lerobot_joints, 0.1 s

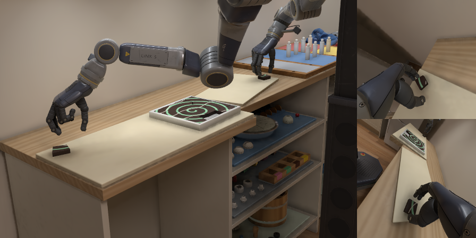R joints 47 69 -9 2 41 -93 -127, 485 -504 44, 1 1 -100, 24 97 1, 48, tips 15 16 125, 23 78 126, 6 78 125, -10 40 66, -21 39 59. L joints -22 40 69 85 -45 -62 11, 510 437 77, 0 2 -100, -53 -85 -1, 51, tips 14 -13 124, 24 -80 125, 6 -80 125, -10 -40 66, -22 -39 59. Torso joints 695. Base. Camera -543 1140 532, 64 -69 -34, -74 -67 -4
{"right_j1.pos": 46.8, "right_j2.pos": 69.0, "right_j3.pos": -9.3, "right_j4.pos": 2.3, "right_j5.pos": 40.6, "right_j6.pos": -93.1, "right_j7.pos": -127.4, "right_grip.pos": 50, "right_thumb_x.pos": 15.2, "right_thumb_y.pos": 15.6, "right_thumb_z.pos": 124.7, "right_index_x.pos": 23.5, "right_index_y.pos": 78.3, "right_index_z.pos": 125.7, "right_middle_x.pos": 6.4, "right_middle_y.pos": 78.1, "right_middle_z.pos": 125.2, "right_ring_x.pos": -10.1, "right_ring_y.pos": 39.8, "right_ring_z.pos": 66.4, "right_little_x.pos": -20.8, "right_little_y.pos": 39.4, "right_little_z.pos": 59.4, "left_j1.pos": -22.4, "left_j2.pos": 39.8, "left_j3.pos": 68.6, "left_j4.pos": 84.6, "left_j5.pos": -44.7, "left_j6.pos": -62.1, "left_j7.pos": 11.5, "left_grip.pos": 53, "left_thumb_x.pos": 14.5, "left_thumb_y.pos": -13.4, "left_thumb_z.pos": 124.5, "left_index_x.pos": 23.7, "left_index_y.pos": -79.7, "left_index_z.pos": 125.5, "left_middle_x.pos": 6.1, "left_middle_y.pos": -79.7, "left_middle_z.pos": 125.0, "left_ring_x.pos": -10.2, "left_ring_y.pos": -40.0, "left_ring_z.pos": 65.7, "left_little_x.pos": -21.5, "left_little_y.pos": -39.0, "left_little_z.pos": 59.3, "t1.pos": 694.8, "forward.pos": 0.0, "left.pos": 0.0, "turn_left.pos": 0.0}

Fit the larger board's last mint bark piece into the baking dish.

{"right_j1.pos": 46.8, "right_j2.pos": 69.0, "right_j3.pos": -9.3, "right_j4.pos": 2.3, "right_j5.pos": 40.6, "right_j6.pos": -93.1, "right_j7.pos": -127.4, "right_grip.pos": 50, "right_thumb_x.pos": 15.1, "right_thumb_y.pos": 15.3, "right_thumb_z.pos": 124.7, "right_index_x.pos": 23.5, "right_index_y.pos": 78.1, "right_index_z.pos": 125.7, "right_middle_x.pos": 6.5, "right_middle_y.pos": 78.0, "right_middle_z.pos": 125.2, "right_ring_x.pos": -10.2, "right_ring_y.pos": 39.7, "right_ring_z.pos": 66.5, "right_little_x.pos": -20.6, "right_little_y.pos": 39.4, "right_little_z.pos": 59.5, "left_j1.pos": -15.9, "left_j2.pos": 40.6, "left_j3.pos": 67.2, "left_j4.pos": 79.2, "left_j5.pos": -41.9, "left_j6.pos": -58.3, "left_j7.pos": 7.5, "left_grip.pos": 54, "left_thumb_x.pos": 14.6, "left_thumb_y.pos": -13.8, "left_thumb_z.pos": 124.5, "left_index_x.pos": 23.7, "left_index_y.pos": -79.7, "left_index_z.pos": 125.5, "left_middle_x.pos": 6.1, "left_middle_y.pos": -79.0, "left_middle_z.pos": 125.0, "left_ring_x.pos": -10.3, "left_ring_y.pos": -40.1, "left_ring_z.pos": 65.4, "left_little_x.pos": -21.5, "left_little_y.pos": -39.0, "left_little_z.pos": 59.5, "t1.pos": 694.8, "forward.pos": -0.2, "left.pos": 0.0, "turn_left.pos": 0.0}
